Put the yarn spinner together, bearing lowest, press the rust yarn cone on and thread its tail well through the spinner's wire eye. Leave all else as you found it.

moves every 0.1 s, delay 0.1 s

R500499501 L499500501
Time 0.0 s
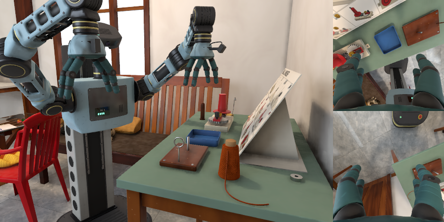C512 R449523401500600500572500570112t519434631i519566631m481566631r481434631e386503427 L529523468500600500428500430111t519566631i519434631m481434631r481566631e514503534

R500498501 L499498502
R499494501e502495500 L500494502e500495498
R499488502e501488500 L500488502e500489499
R499480502e501481500 L500481501e500481499
R499474502e502476500 L499474501e499476498
R500468501e504472501 L499468501e497472496
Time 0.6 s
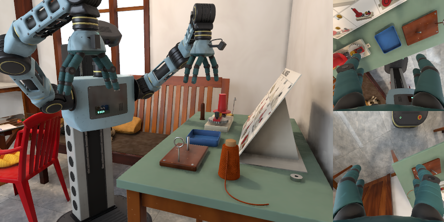C512 R449520401500600500572500570112t519434631i519566631m481566631r481434631e386500428 L529520468500600500428500430111t519566631i519434631m481434631r481566631e513500534

R500466501e505470502 L499466501e496471495
R500467501e504470501 L500468501e497471496
R500468501e503471501 L500468501e498471497
R500469501e502471500 L500470502e499471498
R499470502e502471500 L499470502e499472498
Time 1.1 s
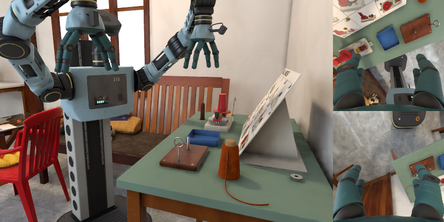C512 R449508401500600500572500570112t519434631i519566631m481566631r481434631e387488428 L529509468500600500428500430111t519566631i519434631m481434631r481566631e512488533

R499472502e501472500 L499472502e500473499
R499472502e501472500 L499472501e500473498
R500472501e502472500 L499472501e500473498
R500471501e502472500 L500472501e500472498
R500471501e502472500 L500472502e500472499
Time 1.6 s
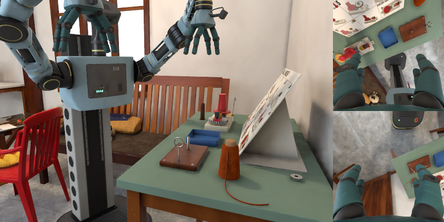C512 R449495401500600500572500570112t519434631i519566631m481566631r481434631e387476428 L529496468500600500428500430111t519566631i519434631m481434631r481566631e512477533

R499471502e502472500 L500471502e499472498
R499472502e502473500 L499472502e500473498
R499473502e502473500 L499472501e500474498
R500472501e502473500 L499472501e500473498
R500471501e502472500 L500472501e500472498
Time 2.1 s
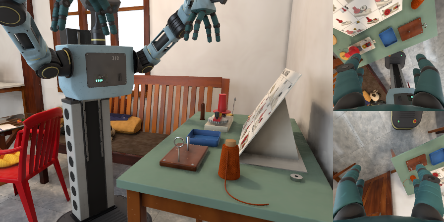C512 R449484401500600500572500570112t519434631i519566631m481566631r481434631e387465428 L529484468500600500428500430111t519566631i519434631m481434631r481566631e512465534

R500473501e501473499 L500474502e502472500
R499478502e499475498 L499479502e504475502
R499485502e499483498 L499486502e503483501
hold
hold
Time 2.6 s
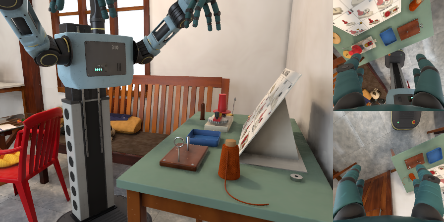C512 R449474401500600500572500570112t519434631i519566631m481566631r481434631e386455427 L529475468500600500428500430111t519566631i519434631m481434631r481566631e513455534

hold
R500499501
hold
hold
B500500501
B502500506
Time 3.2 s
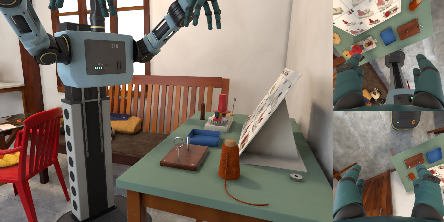C512 R449474400500600500572500570112t519434631i519566631m481566631r481434631e386454427 L529474468500600500428500430111t519566631i519434631m481434631r481566631e514454534

B505501514
B509502523
B512502531
L502500502 B514503538
R500499502 B516504545
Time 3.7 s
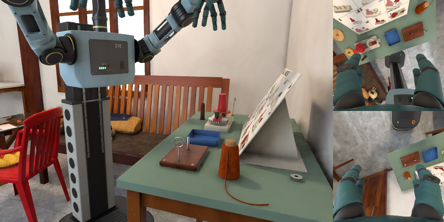C512 R463474401500600500566500575112t519434631i519566631m481566631r481434631e397454424 L538475475500600500434500425111t519566631i519434631m481434631r481566631e516454539

B519504552
B522505559
B524506565
B525506569
B527506573
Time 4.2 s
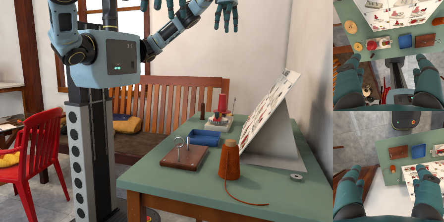C512 R501474410500600500548500588112t519434631i519566631m481566631r481434631e429454417 L558474497500600500452500412111t519566631i519434631m481434631r481566631e523454555

B528507577
B529508580
B529508582
B530508582
B530507582
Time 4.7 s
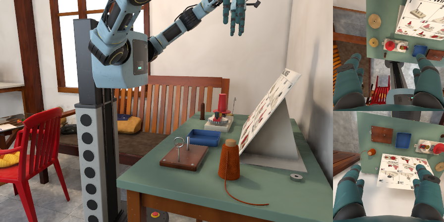C512 R549474434500600500520500598112t519434631i519566631m481566631r481434631e477454420 L578474535500600500480500402111t519566631i519434631m481434631r481566631e527454579

B530507582
B529507580
B528507577
B527507574
B525507570
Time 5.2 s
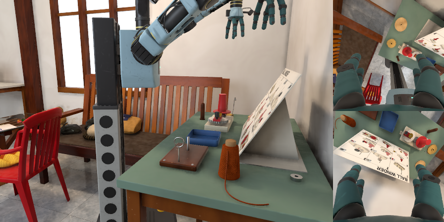C512 R588474472500600500490500599112t519434631i519566631m481566631r481434631e524454437 L585474577500600500510500401111t519566631i519434631m481434631r481566631e524454604

B523506565
B522505559
B520504553
B517504547
B514503540
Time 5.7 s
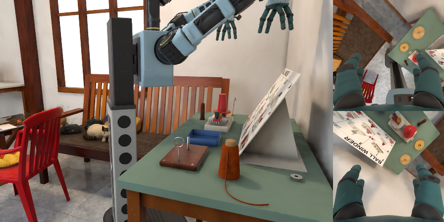C512 R609474508500600500467500595112t519434631i519566631m481566631r481434631e555454461 L582474609500600500533500405111t519566631i519434631m481434631r481566631e516454622

B511502531
B508502523
B506501515
B503500507
hold
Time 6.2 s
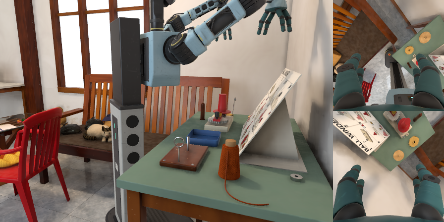C512 R614474524500600500459500591112t519434631i519566631m481566631r481434631e568454473 L578474622500600500541500409111t519566631i519434631m481434631r481566631e510454630

hold
hold
hold
hold
B500499498
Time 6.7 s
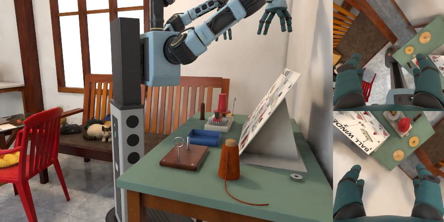C512 R615474524500600500459500591112t519434631i519566631m481566631r481434631e568454474 L578474622500600500541500409111t519566631i519434631m481434631r481566631e510454630

B499496490
B497491478
B495486465
B493481454
B492477444
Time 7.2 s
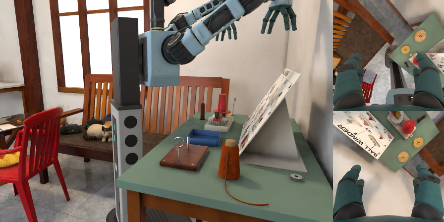C512 R613474509500600500466500594112t519434631i519566631m481566631r481434631e564454464 L585474610500600500534500406111t519566631i519434631m481434631r481566631e516454624

B490473435
B489471429
B488470426
B488470424
B488470425
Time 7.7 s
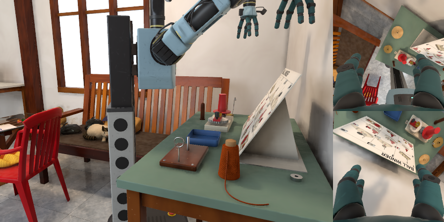C512 R602474457500600500491500600112t519434631i519566631m481566631r481434631e544454429 L601474561500600500509500400111t519566631i519434631m481434631r481566631e537454595

B489471428
B490473434
B492476442
B493480453
B495485464
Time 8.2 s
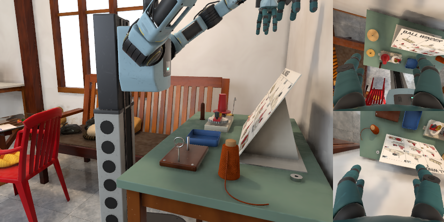C512 R578474412500600500516500599112t519434631i519566631m481566631r481434631e515454398 L603474513500600500484500401111t519566631i519434631m481434631r481566631e550454561

B497491476
B498496488
hold
hold
hold
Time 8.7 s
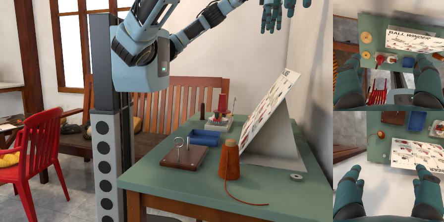C512 R571474403500600500522500598112t519434631i519566631m481566631r481434631e504454391 L602474503500600500478500402111t519566631i519434631m481434631r481566631e552454550

hold
hold
hold
hold
hold
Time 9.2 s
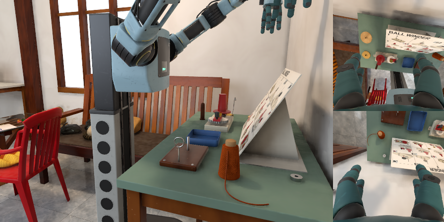C512 R571474403500600500522500598112t519434631i519566631m481566631r481434631e504454391 L602474503500600500478500402111t519566631i519434631m481434631r481566631e552454550

hold
hold
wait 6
R498516492500498500500t500503500i500497500m500497500r500503500e494503494 L501515510500501500500t500497500i500504500m500504500r500496500e501502515
R498533483500495500500t500511500i500489500m500489500r500511500e490509485 L503531519t500489500i500511500m500511500r500489500e503507531
R498549475500492500500t500512500i500488500m500488500r500512500 L506547529500502500500t500496501i500507502m500507502r500493502e505514543
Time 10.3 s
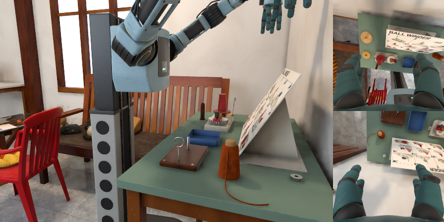C512 R571475402500600500522500598112t519435631i519565631m481565631r481435631e504454391 L602475503500600500478500403111t519565631i519435631m481435631r481565631e552454551

R498557471500491500500t500511500i500489500m500489500r500511500 L507555533500503500500t500487503i500520504m500520504r500480504e505520546
R498561469500491500500t500511500i500490500m500490500r500510500 L508559535499503500500t500492499i500508499m500508499r500492499e504523545
R498562468500491500500t500511496i500489498m500489498r500511498 L507560536499503500500t500492499i500506498m500506498r500494498
R497563469500490500500t500511491i500489494m500489494r500511494 L507560536499503500500t500494498i500503497m500503497r500497497
R498563471500490500500t500517483i500488487m500488487r500512487 L507560537500503500500t500490499i500508499m500508499r500492499
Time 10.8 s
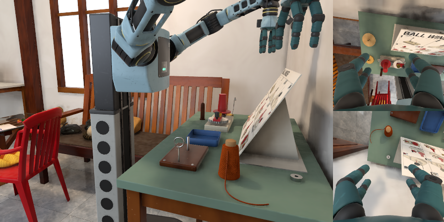C512 R571495392500600500511500599081t519452631i519550632m481550632r481450632e498463381 L605494514500600500475500403083t519551632i519451633m481451633r481549633e554461569

R499565474500490500500t500514485i500484483m500484483r500516483 L507560536500503501500t500489500i500510500m500510500r500489500
R502566478500490499500t500510488i500487485m500487485r500513485 L508560536500503501500t500488500i500511500m500511500r500488500
R505568484499490499500t500508493i500490489m500490489r500510489e501520493 L508560536500503500500t500488500i500511500m500511500r500489500
R507569490499490499500t500508497i500492494m500492494r500508494 L508560537500503500500t500489500i500512500m500512500r500488500
R510568498499491499500t500510499i500492497m500492497r500508497 L507560537500503500500t500494499i500509499m500509499r500491499
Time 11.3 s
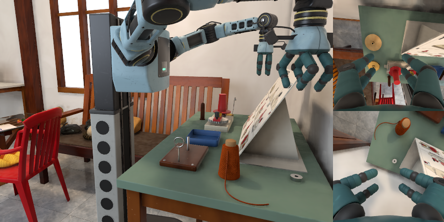C512 R572524380499600500496500600037t519474611i519528612m481528612r481472612e495474375 L609521530500600500470500405053t519534631i519464631m481464631r481536631e553472583

R512568504500491499500t500506499i500490498m500490498r500510498 L507560537500503500500t500484495i500524493m500524493r500476493
R515567512500491499500t500501499i500498499m500498499r500502499 L508560536500503499500t500496499i500506499m500506499r500494499e497522514
R517564518500490499500t500504497i500493496m500493496r500507496 L508559535500503499500t500503501i500497501m500497501r500503501e497519511
R517555520500491499500t500502500i500497500m500497500r500503500 L507552531500503499500
R514545519500493499500t500503498i500494497m500494497r500506497 L505543526
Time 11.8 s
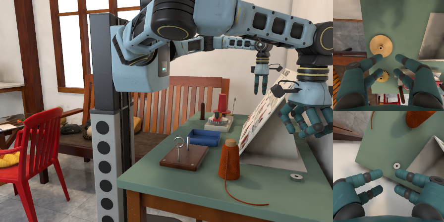C512 R577551382499600500483500598019t519483608i519518608m481518608r481482608e502481376 L613546544500600500466500406028t519523630i519478630m481478630r481521630e551482590

R510529514500496499500t500506497i500490495m500490495r500510495 L502528518
Rt500499501i500500501m500500501r500500501
Ri500503503m500503503r500497503 L499505504
hold
R499500501t500499501
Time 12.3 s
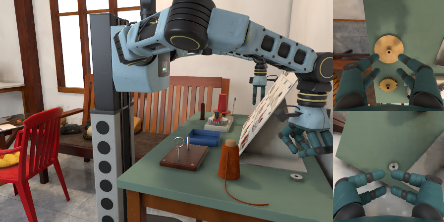C512 R581563387499600500476500597009t519487607i519512606m481512606r481488606e508486379 L614557551500600500464500407037t519527631i519473631m481473631r481526631e551486592

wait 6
R498499500 L498499500
hold
hold
hold
L499499500
hold
hold
L495512501t500496500i500504500m500504500r500496500
L492526502
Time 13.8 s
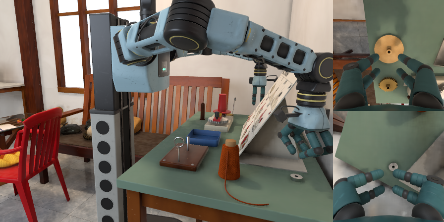C512 R581564387500600500476500597015t519485609i519515609m481515609r481485609e508486378 L614557551500600500464500407038t519527631i519473631m481473631r481526631e551486592

L490537502t500499500i500502500m500502500r500498500
L491539502t500494498i500511497m500511497r500489497
L494532501t500497500i500505499m500505499r500495499
L497523500t500492498i500512496m500512496r500488496
L498513500t500502501i500496501m500496501r500505501
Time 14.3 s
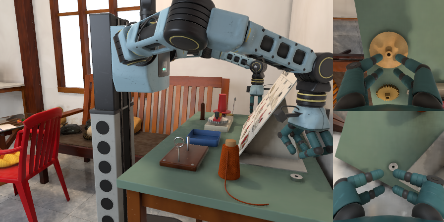C512 R581564387500600500476500597015t519485609i519515609m481515609r481485609e508486378 L611570552500600500464500407023t519521630i519482630m481482630r481518630e551490593

Li500494502m500494502r500506502
hold
L499500500t500497501i500502501m500502501r500498501
hold
Lt500495500r500496500
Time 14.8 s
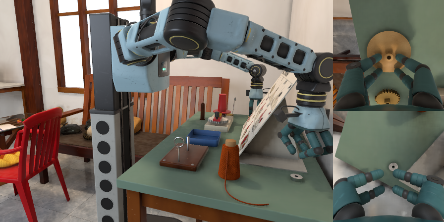C512 R581564387500600500476500597015t519485609i519515609m481515609r481485609e508486378 L611573552500600500464500407026t519521631i519479631m481479631r481521631e551492592

Lt500495500i500505500m500505500r500496500
Lt500495500r500496500
Lt500495500i500504500m500504500r500496500
Lt500500499i500499500m500505500r500496500
Lt500501499r500496500
